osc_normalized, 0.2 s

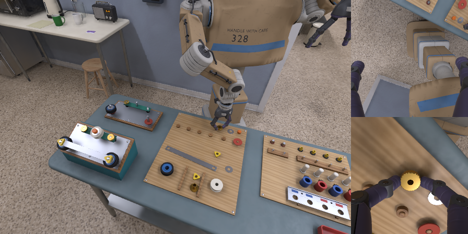R 281 -140 905, 0 0 -100, -21 98 0, 24, tips 0 -19 145, 0 21 146. L 282 202 1341, 0 0 -100, 0 -100 0, 126, tips 0 75 146, 0 -74 147. Base. Camera 915 -449 1653, -70 8 -71, 11 99 0

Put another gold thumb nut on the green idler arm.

[0.000, 0.000, 0.000, 0.000, 0.000, 0.000, 0.86, 0.000, 0.008, 0.002, 0.000, 0.000, 0.000, 0.000, 0.000, 0.000, 0.000, 0.000, 0.000, -1.00, 0.000, 0.000, 0.000, 0.000, 0.000, 0.000, 0.000, 0.000, 0.000]
